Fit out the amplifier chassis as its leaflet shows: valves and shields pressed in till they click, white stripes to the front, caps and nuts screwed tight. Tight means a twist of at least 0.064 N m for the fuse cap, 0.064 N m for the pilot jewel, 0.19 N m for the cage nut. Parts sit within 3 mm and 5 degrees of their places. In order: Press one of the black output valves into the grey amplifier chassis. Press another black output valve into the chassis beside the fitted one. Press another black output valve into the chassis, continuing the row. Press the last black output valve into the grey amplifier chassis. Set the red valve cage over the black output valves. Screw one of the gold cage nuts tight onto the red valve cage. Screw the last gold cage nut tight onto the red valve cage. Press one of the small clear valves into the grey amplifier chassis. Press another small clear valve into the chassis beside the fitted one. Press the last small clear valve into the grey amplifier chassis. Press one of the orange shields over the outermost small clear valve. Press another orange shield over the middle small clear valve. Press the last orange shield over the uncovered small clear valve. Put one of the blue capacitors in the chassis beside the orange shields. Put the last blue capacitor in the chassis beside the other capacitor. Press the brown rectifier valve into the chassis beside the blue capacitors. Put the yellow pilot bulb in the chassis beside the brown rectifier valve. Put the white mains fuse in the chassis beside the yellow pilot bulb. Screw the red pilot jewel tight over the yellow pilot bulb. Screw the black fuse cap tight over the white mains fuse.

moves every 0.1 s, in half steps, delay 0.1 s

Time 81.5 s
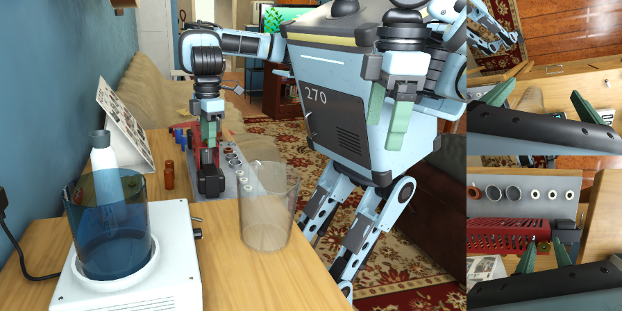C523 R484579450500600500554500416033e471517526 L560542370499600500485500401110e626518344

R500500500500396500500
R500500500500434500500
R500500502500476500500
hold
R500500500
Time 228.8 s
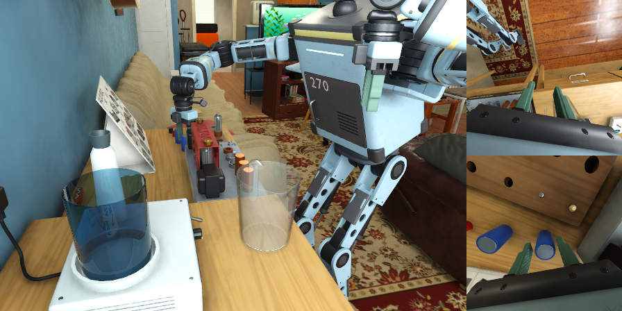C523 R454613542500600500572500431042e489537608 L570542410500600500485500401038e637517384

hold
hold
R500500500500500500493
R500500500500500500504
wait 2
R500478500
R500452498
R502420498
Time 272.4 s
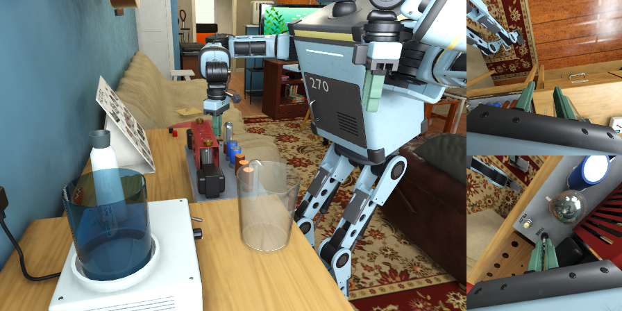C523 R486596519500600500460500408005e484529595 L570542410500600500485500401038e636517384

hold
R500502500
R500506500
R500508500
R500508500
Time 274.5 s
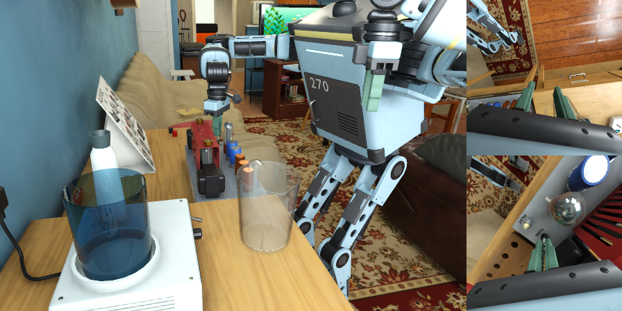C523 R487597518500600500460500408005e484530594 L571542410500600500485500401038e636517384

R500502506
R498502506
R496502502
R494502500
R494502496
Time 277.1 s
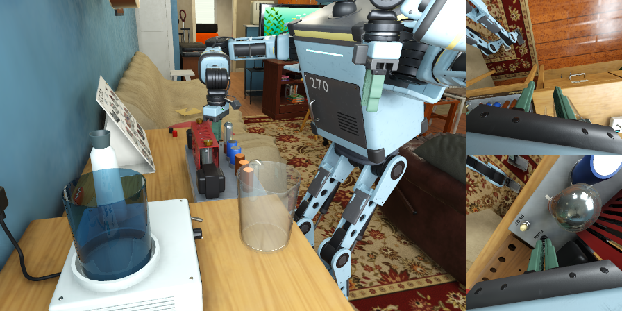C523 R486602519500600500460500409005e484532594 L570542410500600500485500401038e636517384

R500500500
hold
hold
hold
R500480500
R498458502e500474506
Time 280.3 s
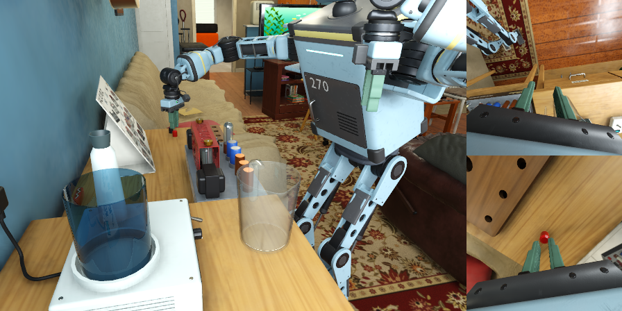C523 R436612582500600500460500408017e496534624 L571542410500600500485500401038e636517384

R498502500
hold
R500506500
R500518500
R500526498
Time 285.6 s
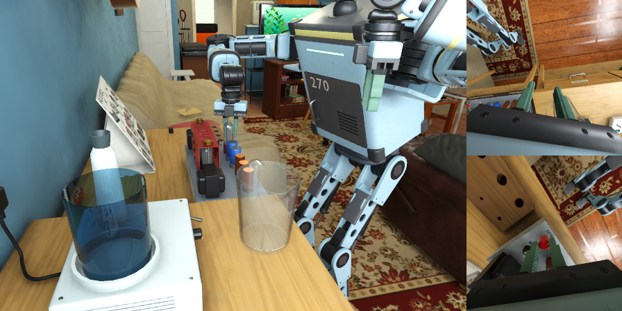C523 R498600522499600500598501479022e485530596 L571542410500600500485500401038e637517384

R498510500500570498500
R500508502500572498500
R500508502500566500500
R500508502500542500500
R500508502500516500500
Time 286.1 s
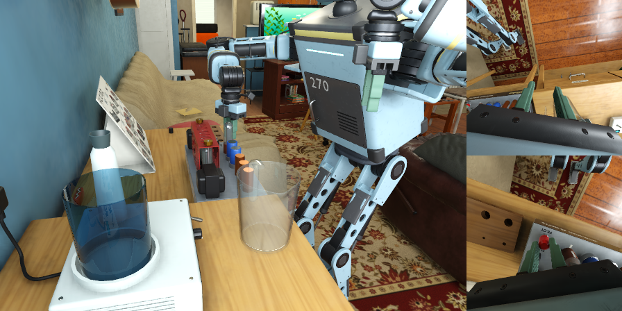C523 R498601521500600500568500427021e485533596 L571542410500600500485500401038e637517384

hold
hold
R500508502500546498500e500502500
R500508502500592498500e500506500
R500506502502608500500e500510500
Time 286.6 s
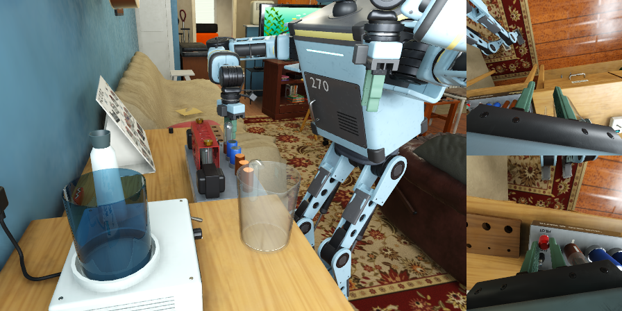C523 R498601521500600499548500412021e485533597 L571542410500600500485500401038e637517384

R500506502500610500500
R500506502500610498500
R500506502500612498500
R500504502500612500500e502508502
R502504502500612500500
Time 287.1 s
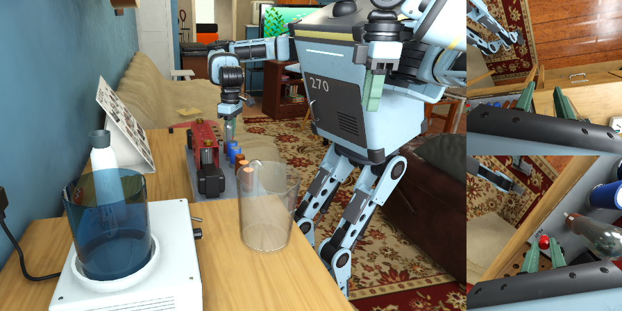C523 R498601522500600500450500413021e485536597 L571542410500600500485500401038e636517384

R502504502500610500500
R500504502500610500500
R500504502500610500500e502510502
R500504502500612500500
R500504502500612500500
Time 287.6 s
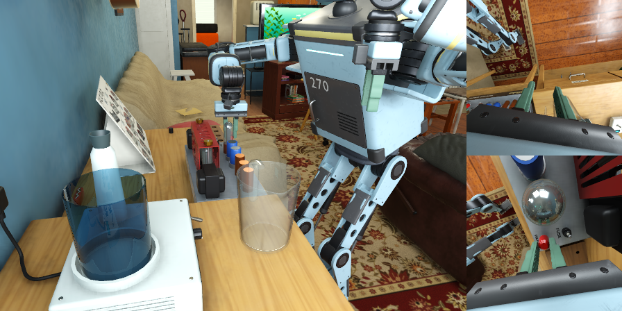C523 R498601522500600500400500498021e486539598 L571542410500600500485500401038e636517384

R500504502500610500500
R500504502500610500500e502510502
R500504502500612500500
R500504502500612498500
R500504502500612498500e504512502
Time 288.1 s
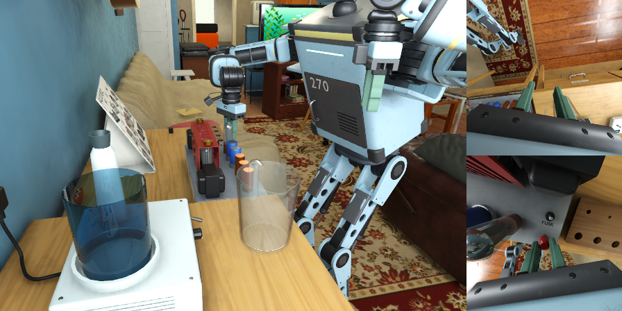C523 R498601522500600500446500584021e486542598 L571542410500600500485500401038e636517384

R500504502500612500500
R498504502500610500500
R498504502500610500500
R498504502500610500500e502512500
R498504504500612500500
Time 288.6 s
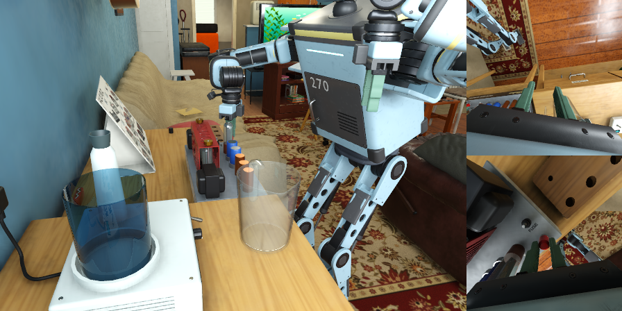C523 R498601521500600499544501590021e487546598 L571542410500600500485500401038e637517384

R498502504500604498500
R498502504502566500500
R498502504502526500500
hold
hold
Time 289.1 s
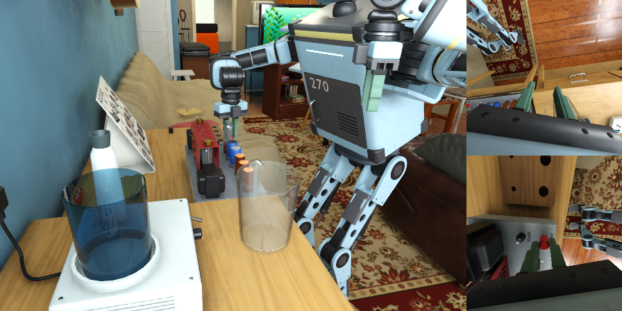C523 R498601521500600499587500549021e488548598 L571542410500600500485500401038e636517384

R498502504502500500514
R498502504502500500509
hold
hold
R500498500500474500500
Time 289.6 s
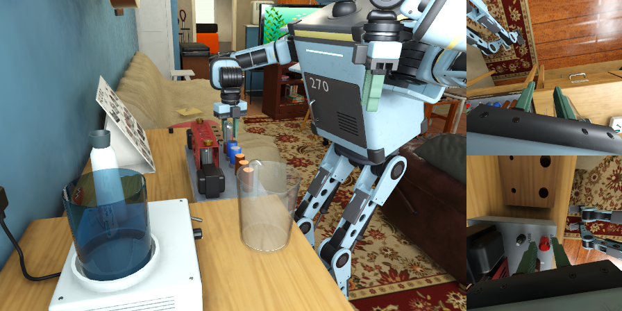C523 R498601522500600500587500549030e488548598 L570542410500600500485500401038e636517384

R502498500500426500500e496484502
R500498502500394500500
R500498500500384500500
R500500500500382500500
R500502500500380500500e496484500
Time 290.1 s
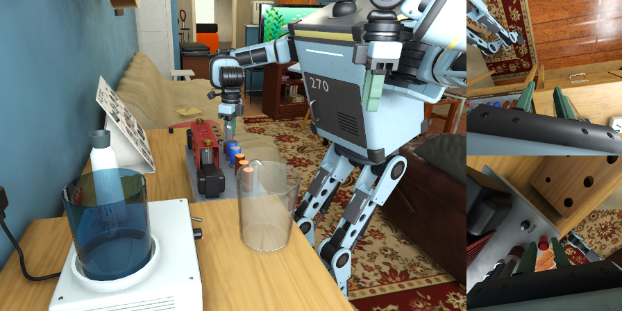C523 R498601522500600500526500597030e487545598 L571542410500600500485500401038e636517384

R500502500500382500500
R500500500500380500500
R500500500500382500500
R500500500500382500500e496482498
R500500500500382500500
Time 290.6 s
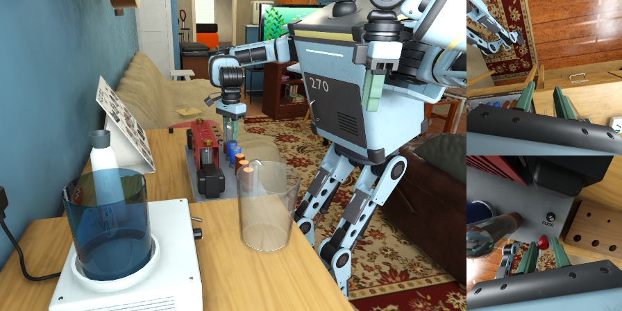C523 R498601522500600500425500566030e486542598 L571542410500600500485500401038e636517384

R498498500500382500500
R500500500500382498500
R500500500500380500500e498486498
R500500500500382500500
R500498500500382500500
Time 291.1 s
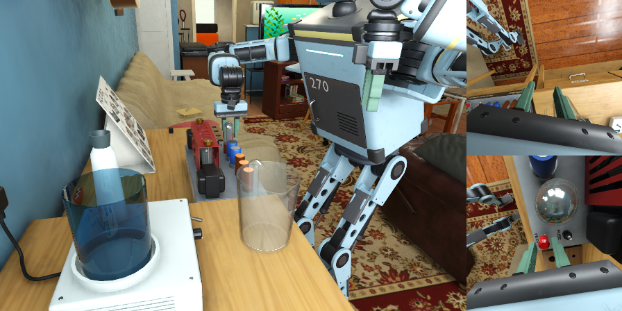C523 R498601522500600500407500463030e486538598 L571542410500600500485500401038e636517384

R500500502500380500500
R500500500500380500500e498486498
R500500500500382500500
R500500500500382500500
R500502500500382500500
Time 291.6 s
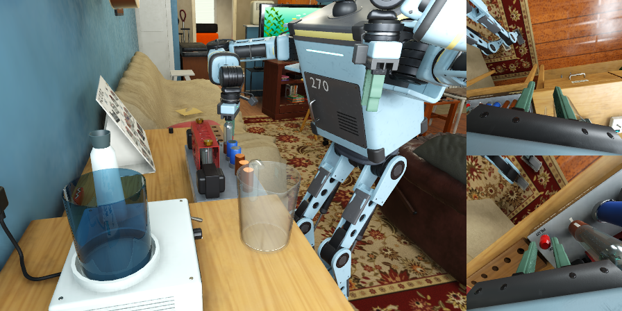C523 R498601522500600500492500400030e485535597 L571542410500600500485500401038e637517384

R500500500500382500500e498486496
R500500500500382500500
R500500500500382500500
R500502500502380500500
R500500500500380500500e498486494
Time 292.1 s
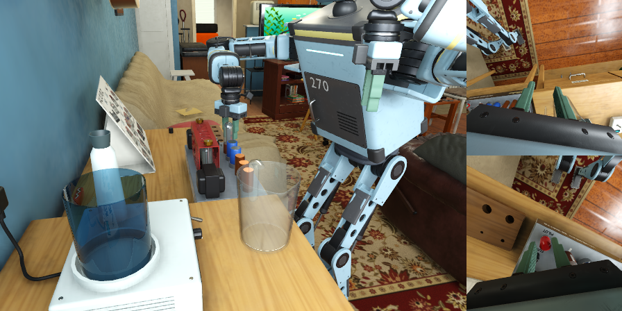C523 R498601522500600500585500447030e485533597 L571542410500600500485500401038e637517384

R500500500500408500500
R500498500500456500500
R500500500500488500500
hold
hold
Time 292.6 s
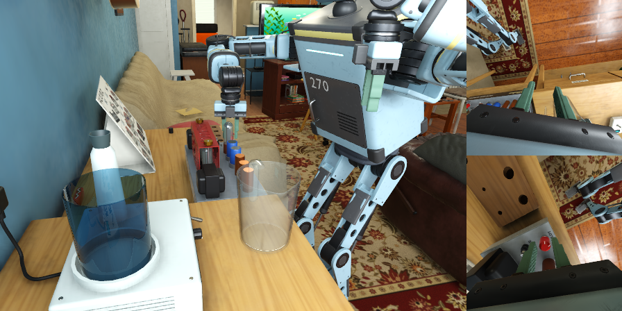C523 R498601522500600500600500499030e485531596 L571542410500600500485500401038e637517384

R500500500500502500486
hold
hold
hold
hold
R498500500500500500493
R498500500500500500504
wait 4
R498500500500546500500
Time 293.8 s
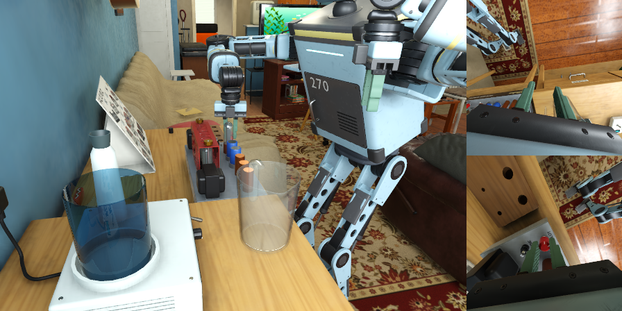C523 R498601522500600500600500498021e485531596 L571542410500600500485500401038e637517384

R500498500500590500500
R498498498500610500500
R498498498500612500500e500504498
R498498498500612500500
R498498498500610502500
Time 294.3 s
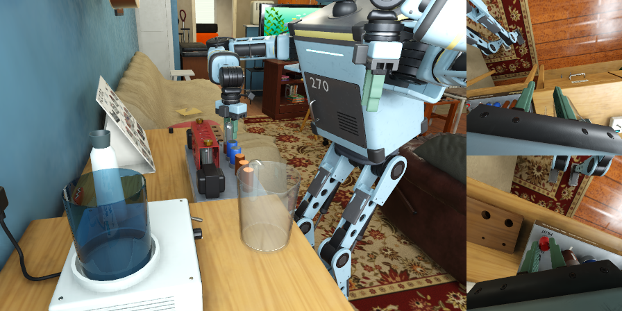C523 R499601522500600500565500424021e485533597 L571542410500600500485500401038e636517384

R496498498500610502500
R496498498500610500500e500506500
R496498500500610500500
R496498500500610502500
R496498500500612502500
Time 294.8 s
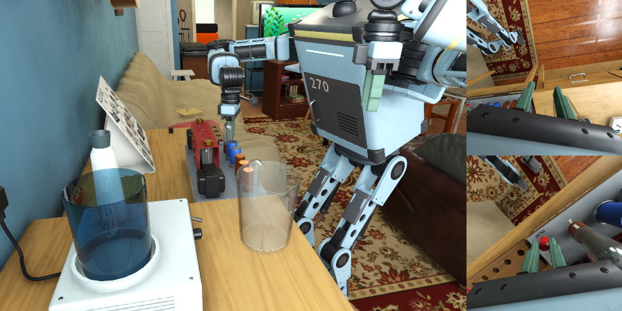C523 R499601521501600500470500405021e485535597 L571542410500600500485500401038e636517384

R496498502500612500500e502506500
R496498502500612500500
R496498502502612500500
R498498504502610500500
R498498504502610502500e502506502
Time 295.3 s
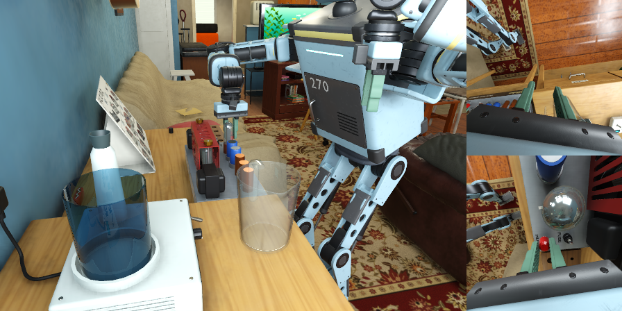C523 R498601521501600500403501477021e486538597 L571542410500600500485500401038e636517384

R500498504502610500500
R500498502502610500500
R500498502502610500500
R502498502500610500500e502506502
R502498502500612500500
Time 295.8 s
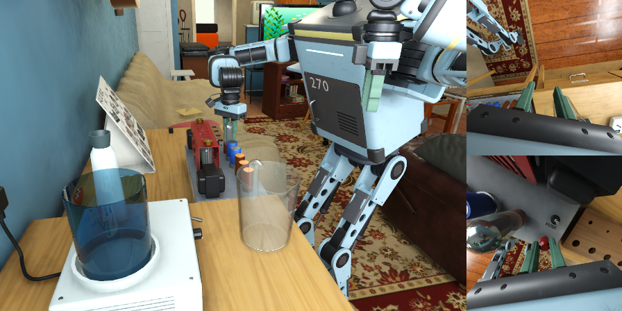C523 R498601521500600500430500571021e486542597 L570542410500600500485500401038e636517384

R502498502500610500500
R502498502500610500500
R502498500500610498500e502512498
R504498500500610498500
R504498498500608500500
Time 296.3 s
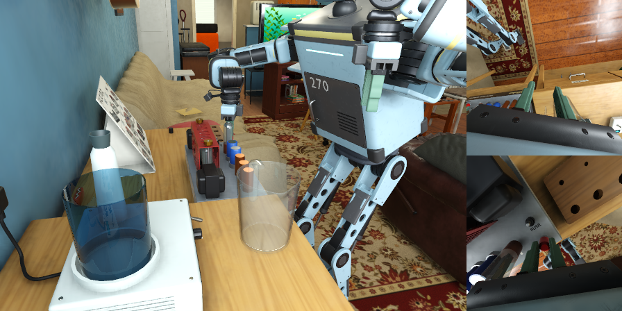C523 R498601522500600500525500597021e487545598 L570542410500600500485500401038e637517384

R504498498500608500500e502508498
R502498498500602500500
R502498496500564500500
R502498496498524500500
hold
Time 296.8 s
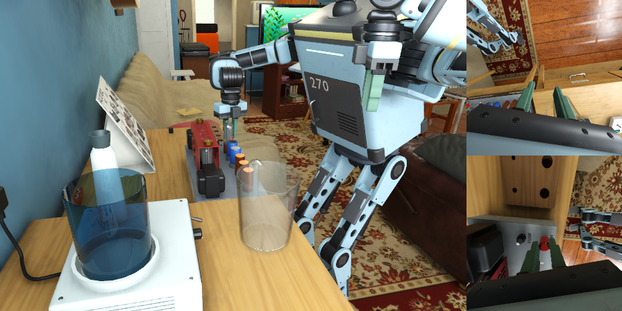C523 R498601522499600501587500550021e488547598 L570542410500600500485500401038e637517384

hold
R502498496500498500514
R502498496500498500509
hold
hold
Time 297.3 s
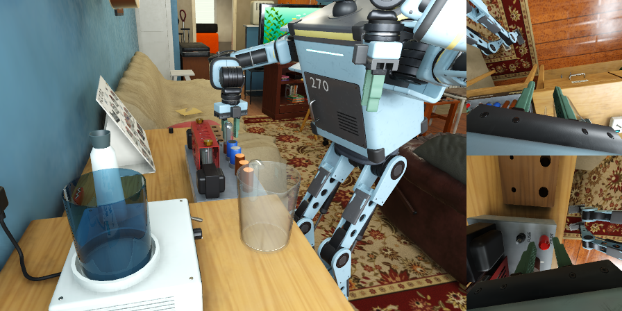C523 R498601521500600501587500550030e488547598 L571542410500600500485500401038e637517384

R498500500498492500500
R498500500498450500500
R500498500500406500500
R500498500502386500500e494482498
R500500500500382500500
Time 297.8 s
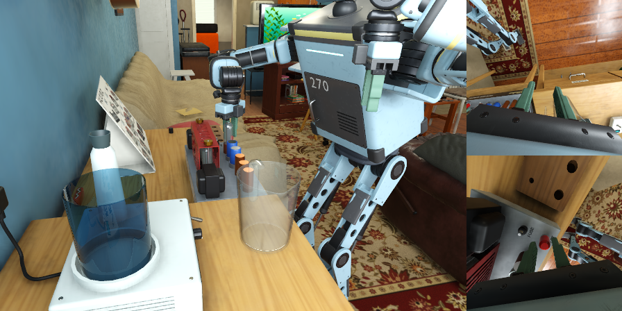C523 R498601521500600500556500583030e488547598 L571542410500600500485500401038e637517384

R500500500500380500500
R500500500500380500500
R500498500500382500500e496482498
R500500500500382500500
R500500500500382500500
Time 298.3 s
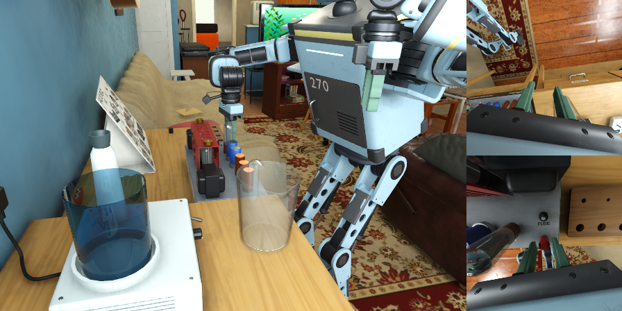C523 R498601521500600500450500587030e486542598 L571542410500600500485500401038e636517384

R500500500500380500500
R500500500500382500500e496484498
R500500500500382500500
R500500500500380500500
R500500502500382500500
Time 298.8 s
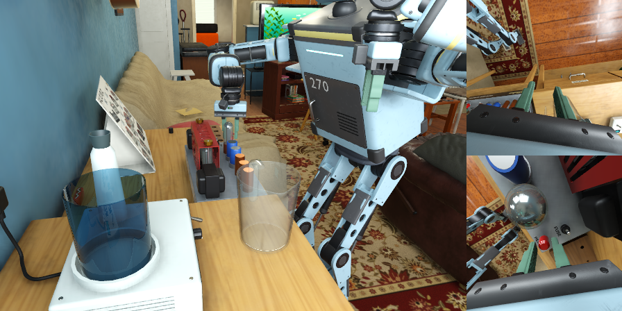C523 R498601521500600500400500494030e486539597 L571542410500600500485500401038e636517384

R500500502500382500500e498484498
R500500500500382500500
R500500500500382500500
R500502500500382500500
R500500500500382500500e498486496
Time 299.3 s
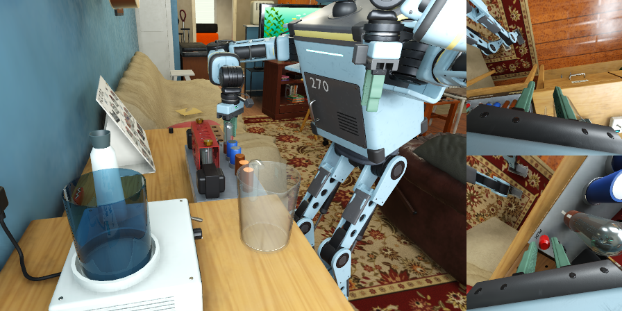C523 R498601521500600500461500408030e485536597 L571542410500600500485500401038e636517384

R500498500500382500500
R500498498500382500500
R500500500502382500500
R500500500500382500500e498486496
R500500500500382500500
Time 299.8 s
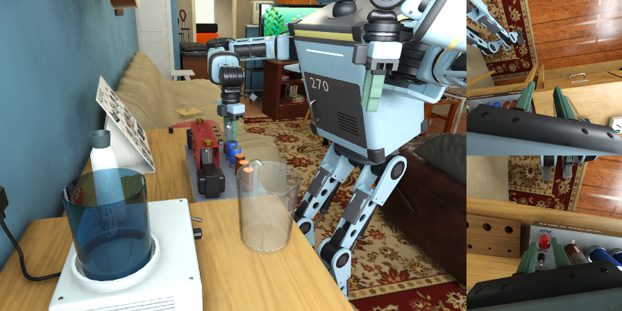C523 R498601522500600500564500423030e485533596 L571542410500600500485500401038e636517384

R500500500500382500500
R500500498500388500500
R500500500500430500500
R500500500500476500500
hold
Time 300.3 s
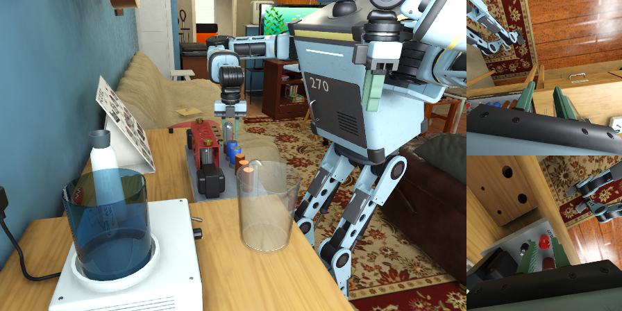C523 R498601521500600500600500499030e485531596 L571542410500600500485500401038e636517384

hold
R500500500500500500487
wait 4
R498500500500500500493
R498500500500500500504
hold
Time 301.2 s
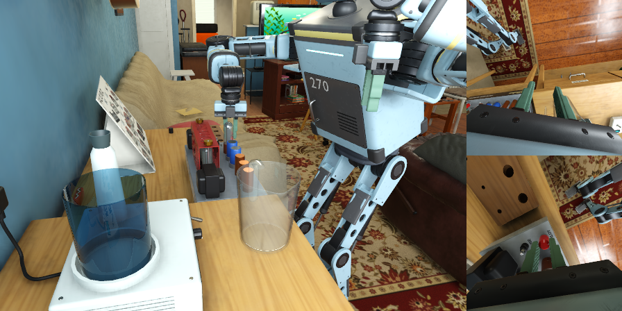C523 R498601521500600500600500499021e485531596 L571542410500600500485500401038e636517384

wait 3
R500500500500546500500e500498498
R500500500500592500500
R500500500500608500500
R500502500500608500500
R500502500500610500500e500506500
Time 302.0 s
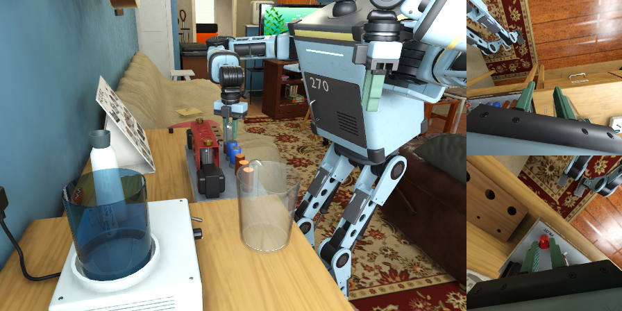C523 R498601521500600500586500449021e485532596 L570542410500600500485500401038e636517384

R500502500500610500500
R500502500500610500500
R500502500500612500500
R502502500500610500500
R502502498500610500500e500504500
